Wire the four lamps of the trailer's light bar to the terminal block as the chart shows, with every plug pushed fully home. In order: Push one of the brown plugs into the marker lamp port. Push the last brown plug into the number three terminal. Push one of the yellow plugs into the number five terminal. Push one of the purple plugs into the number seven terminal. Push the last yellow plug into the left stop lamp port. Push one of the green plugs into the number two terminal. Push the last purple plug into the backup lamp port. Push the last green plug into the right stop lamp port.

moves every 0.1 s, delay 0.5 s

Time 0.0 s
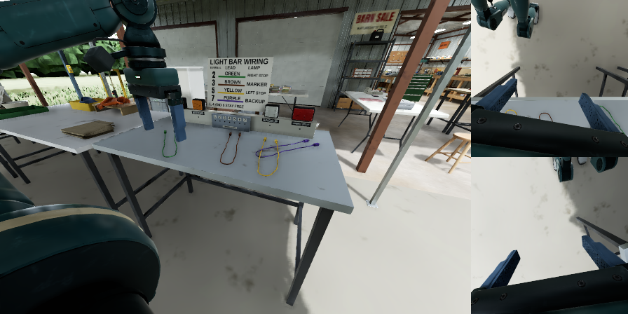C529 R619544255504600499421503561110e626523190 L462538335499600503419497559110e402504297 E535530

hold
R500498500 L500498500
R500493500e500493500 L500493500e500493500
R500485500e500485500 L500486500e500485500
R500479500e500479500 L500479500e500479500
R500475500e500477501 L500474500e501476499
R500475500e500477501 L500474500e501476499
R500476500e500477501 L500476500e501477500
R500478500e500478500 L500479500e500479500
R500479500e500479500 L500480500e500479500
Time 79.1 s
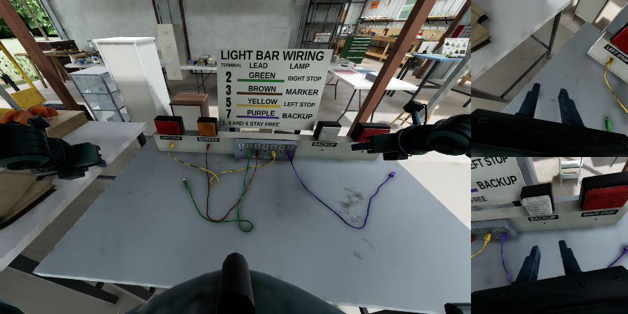C540 R606577356491569572600505507034e636538244 L399583339479577561594499534034e375509245 E500540

R536513498496527501500 L507492519504514500500
R535512498497527502500e495494518 L506492517502507500500e507491513
R534514498498527502500e494493521 L504495511e504496509
R534515500498526502500 Le501499503
R533521504498520502500
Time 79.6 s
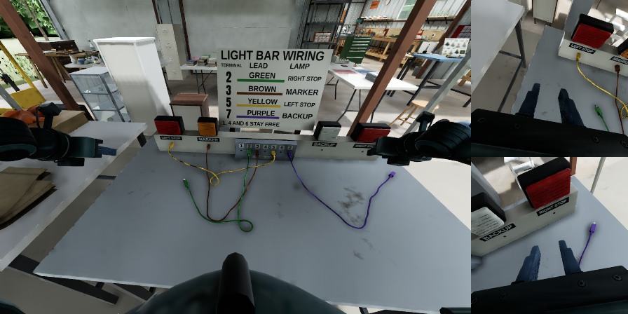C540 R626585356523573565592505462034e636538248 L404579351506570571600499492034e375508245 E500540

R532525507498514501500
R524524507499507500500
R515518506
R507510504
hold
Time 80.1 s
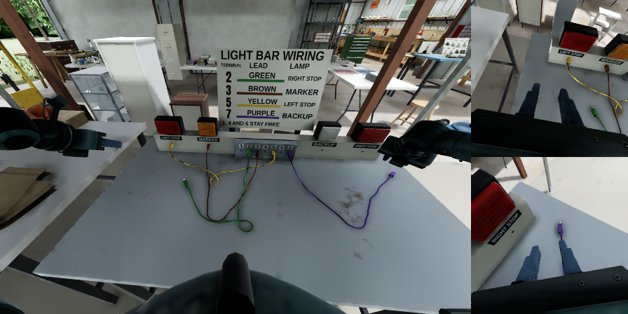C540 R645593355547577544564506423034e633536258 L407576356513568572598499483034e379504250 E500540

hold
hold
hold
hold
L501500500
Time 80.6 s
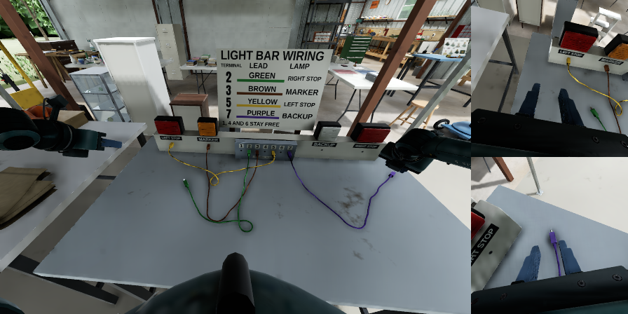C540 R655602358550578539556505417034e630538266 L407576356513568572598499483034e379504249 E500540

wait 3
R503504501
R507510502500499501500
R510517503500498501500
R512520504500497500500
R512520505
R511518506501499500500 L500500501
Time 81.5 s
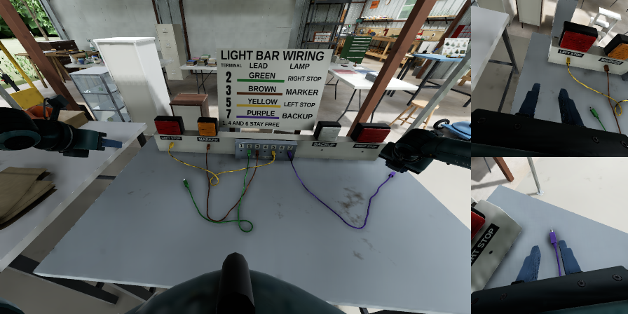C540 R655602358550577539556505418034e630538266 L407576356513568572598499483034e379504249 E500540

R509514505
R506509503 L500500500
R502504502
hold
R500500500
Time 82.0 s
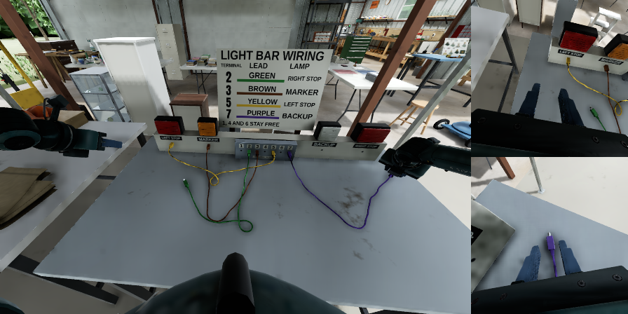C540 R660611360548578540559505419034e628541269 L407576356513568572598499483034e379504249 E500540

R500500500500500500466
hold
R500500500
hold
hold
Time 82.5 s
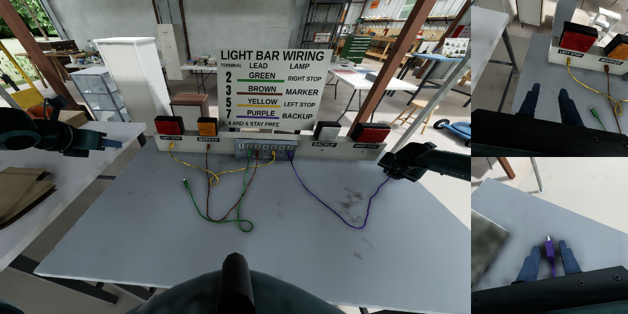C540 R663615361548578541559506420034e627543271 L407577357513568572598499483034e379504250 E500540

hold
hold
hold
hold
hold
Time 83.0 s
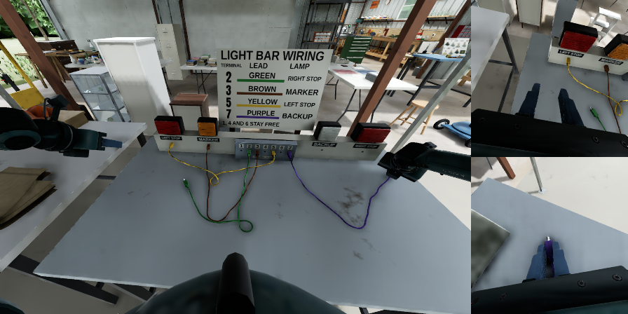C540 R663615361548578541559506420012e627543271 L407577357513568572598499483034e379504250 E500540

R501500499
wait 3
R500490501
R499479501
R496466500
R490459499500498500500e506485488
R479457502499494500500e505483487
R468462504499489500500
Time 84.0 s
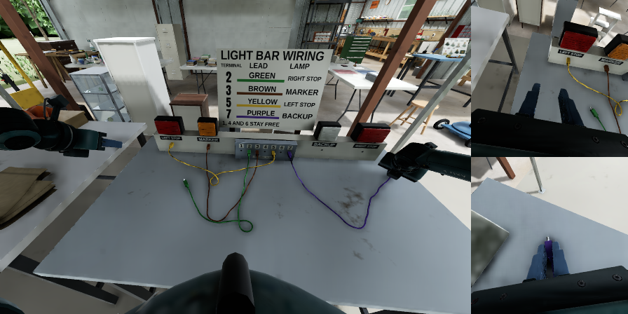C540 R663615361548578541559506420012e627543271 L407577357513568572598499483034e379504250 E500540

R459468505500484500500
R453474504500480500500
R449482504500478500500
R447489506500478501500
R446497506500478501500
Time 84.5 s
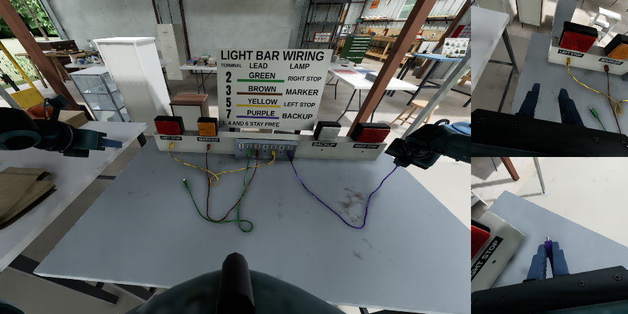C540 R658597362546578543562506422012e630536266 L407576357513568572598499483034e379504250 E500540

R445504505500478500500e499498502
R447512503500478500500e498498505
R450516504500479500500e497499507
R453524507500482501500
R457528512500486501500
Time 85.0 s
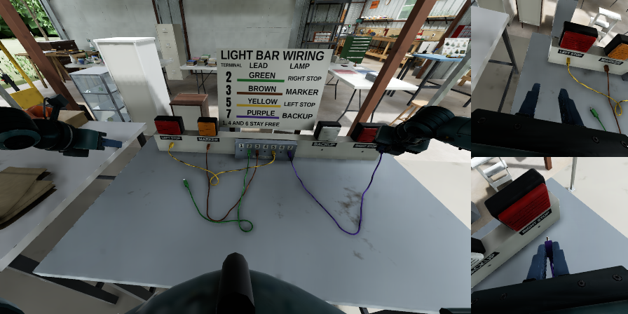C540 R633585364529578556585505448012e632534260 L407576357513568572598499483034e379504250 E500540

R471530520500492500500
R486528526
R496520525
R501511520
R502503512
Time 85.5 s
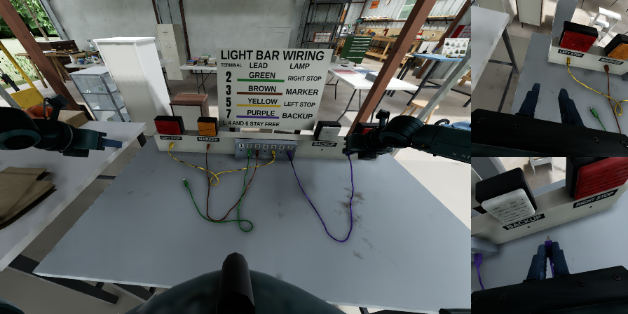C540 R605591368506577563599506484012e630534265 L407576357513568572598499483034e379504250 E500540

hold
hold
hold
hold
hold
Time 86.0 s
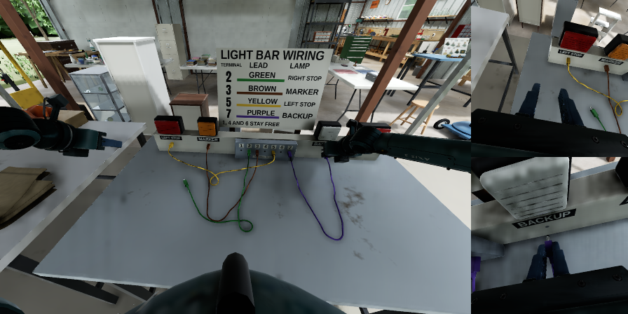C540 R597603379501578563599506491012e623537278 L407576356513568572598499483034e379503249 E500540

R501500502
R501500503
R501499504
R502499504
R501499505
R500499505e496496505
R500499506
